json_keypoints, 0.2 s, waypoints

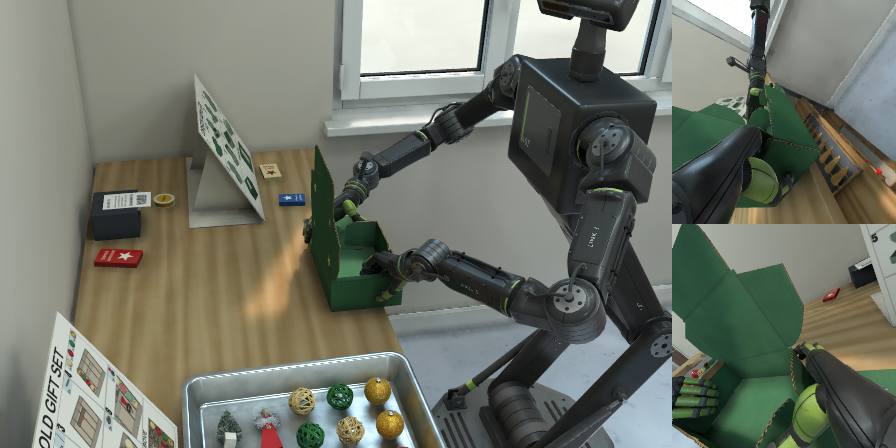R 477 -158 851, -4 93 -37, 100 5 0, 96, tips 14 -37 105, 21 130 107, 4 130 108, -12 130 105, -31 125 83. L 445 70 836, 42 -14 -90, 5 99 -14, 8, tips 15 -39 122, 21 -61 124, 4 -62 124, -13 -62 121, -27 -65 109. Base. Camera 806 1357 1791, -17 -85 -51, -98 19 2
{"right": {"points": [482.4, -269.1, 895.6, 419.2, -160.5, 851.1, 535.1, -155.1, 850.9], "thumb": [13.9, -37.1, 104.8], "index": [20.7, 129.9, 106.7], "middle": [4.3, 130.2, 107.9], "ring": [-12.2, 130.4, 104.6], "little": [-30.8, 125.1, 83.1]}, "left": {"points": [394.2, 86.7, 943.1, 445.2, 83.6, 833.6, 443.9, 55.8, 837.4], "thumb": [14.7, -38.8, 121.7], "index": [20.7, -61.3, 123.9], "middle": [4.0, -62.4, 123.6], "ring": [-12.7, -62.1, 120.8], "little": [-27.3, -64.7, 109.0]}, "base": [0.0, 0.0, 0.000]}

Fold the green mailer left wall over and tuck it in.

{"right": {"points": [481.8, -267.6, 895.2, 419.4, -158.6, 850.8, 535.3, -153.9, 850.7], "thumb": [15.9, -35.1, 106.8], "index": [21.6, 129.9, 106.7], "middle": [4.4, 130.2, 108.0], "little": [-31.4, 125.2, 83.0]}, "left": {"points": [393.8, 85.3, 944.0, 444.7, 77.6, 835.1, 443.8, 57.8, 837.9], "thumb": [18.7, -62.8, 109.7], "index": [20.7, -48.3, 118.9], "middle": [4.0, -59.1, 121.8], "ring": [-11.6, -59.1, 119.8], "little": [-27.4, -65.1, 109.0]}, "base": [-0.1, 0.1, 0.000]}
